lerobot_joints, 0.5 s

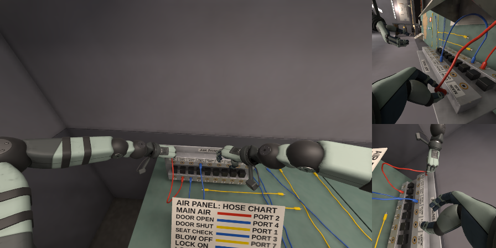R joints 143 45 45 124 28 0 -68, 482 -117 1172, 25 -1 -97, 57 81 14, 36, tips 12 15 104, 20 63 105, 6 64 105, -8 34 55. L joints 127 45 39 112 6 0 -123, 555 127 1111, 64 -1 -77, -4 100 -5, 3, tips 13 -28 104, 14 -49 106, 6 -38 53, -8 -36 47. Torso joints 848. Base. Camera 142 10 1598, 81 9 -58, 11 -99 0
{"right_j1.pos": 142.9, "right_j2.pos": 45.2, "right_j3.pos": 45.0, "right_j4.pos": 124.4, "right_j5.pos": 28.1, "right_j6.pos": 0.2, "right_j7.pos": -68.1, "right_grip.pos": 45, "right_thumb_x.pos": 12.2, "right_thumb_y.pos": 14.9, "right_thumb_z.pos": 104.5, "right_index_x.pos": 19.6, "right_index_y.pos": 63.4, "right_index_z.pos": 105.1, "right_middle_x.pos": 5.7, "right_middle_y.pos": 63.9, "right_middle_z.pos": 105.2, "right_ring_x.pos": -8.3, "right_ring_y.pos": 33.9, "right_ring_z.pos": 55.3, "left_j1.pos": 126.9, "left_j2.pos": 44.7, "left_j3.pos": 38.7, "left_j4.pos": 112.3, "left_j5.pos": 6.3, "left_j6.pos": 0.4, "left_j7.pos": -123.4, "left_grip.pos": 4, "left_thumb_x.pos": 12.7, "left_thumb_y.pos": -28.1, "left_thumb_z.pos": 104.5, "left_index_x.pos": 14.2, "left_index_y.pos": -49.4, "left_index_z.pos": 105.7, "left_middle_x.pos": 5.6, "left_middle_y.pos": -37.9, "left_middle_z.pos": 53.0, "left_ring_x.pos": -8.4, "left_ring_y.pos": -35.7, "left_ring_z.pos": 47.2, "t1.pos": 847.5, "forward.pos": 0.0, "left.pos": 0.0, "turn_left.pos": 0.0}

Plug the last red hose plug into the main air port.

{"right_j1.pos": 142.9, "right_j2.pos": 45.2, "right_j3.pos": 45.0, "right_j4.pos": 124.4, "right_j5.pos": 28.1, "right_j6.pos": 0.2, "right_j7.pos": -68.1, "right_grip.pos": 45, "right_thumb_x.pos": 12.1, "right_thumb_y.pos": 14.8, "right_thumb_z.pos": 104.5, "right_index_x.pos": 19.7, "right_index_y.pos": 62.9, "right_index_z.pos": 105.2, "right_middle_x.pos": 5.9, "right_middle_y.pos": 63.5, "right_middle_z.pos": 105.4, "right_ring_x.pos": -8.3, "right_ring_y.pos": 34.0, "right_ring_z.pos": 54.5, "left_j1.pos": 125.7, "left_j2.pos": 44.3, "left_j3.pos": 38.6, "left_j4.pos": 112.1, "left_j5.pos": 5.4, "left_j6.pos": 1.1, "left_j7.pos": -123.9, "left_grip.pos": 0, "left_thumb_x.pos": 13.8, "left_thumb_y.pos": -38.8, "left_thumb_z.pos": 101.1, "left_index_x.pos": 15.4, "left_index_y.pos": -38.3, "left_index_z.pos": 101.9, "left_middle_x.pos": 5.5, "left_middle_y.pos": -37.4, "left_middle_z.pos": 53.6, "left_ring_x.pos": -8.4, "left_ring_y.pos": -35.7, "left_ring_z.pos": 47.1, "t1.pos": 847.5, "forward.pos": -0.1, "left.pos": 0.0, "turn_left.pos": 0.0}
